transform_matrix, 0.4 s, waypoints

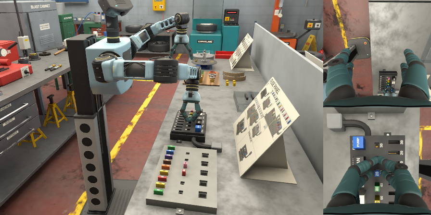R 433 -149 931, -5 -42 -90, -99 11 0, 0, tips 19 -3 130, 19 6 132, -19 16 131, -19 -17 130. L 381 310 1129, 0 0 -100, 99 -11 0, 112, tips 19 66 131, 19 -66 131, -19 -66 131, -19 66 131. Base. Camera 396 -1248 1473, -8 91 -40, 100 8 -1
right matrix: -0.094 -0.994 -0.050 0.433 -0.899 0.107 -0.424 -0.149 0.427 0.005 -0.904 0.931; gripper: 0.000; thumb: 0.019 -0.003 0.130; index: 0.019 0.006 0.132; middle: -0.019 0.016 0.131; ring: -0.019 -0.017 0.130
left matrix: 0.109 0.994 -0.004 0.381 0.994 -0.109 0.002 0.310 0.001 -0.004 -1.000 1.129; gripper: 0.112; thumb: 0.019 0.066 0.131; index: 0.019 -0.066 0.131; middle: -0.019 -0.066 0.131; ring: -0.019 0.066 0.131
base: 0.000 0.000 0.000

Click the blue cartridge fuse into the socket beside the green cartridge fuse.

right matrix: -0.095 -0.994 -0.050 0.432 -0.900 0.107 -0.423 -0.159 0.426 0.005 -0.905 0.954; thumb: 0.019 0.022 0.114; index: 0.019 -0.035 0.096; middle: -0.019 0.017 0.131; ring: -0.019 -0.018 0.131
left matrix: 0.109 0.994 -0.004 0.381 0.994 -0.109 0.003 0.310 0.002 -0.005 -1.000 1.128
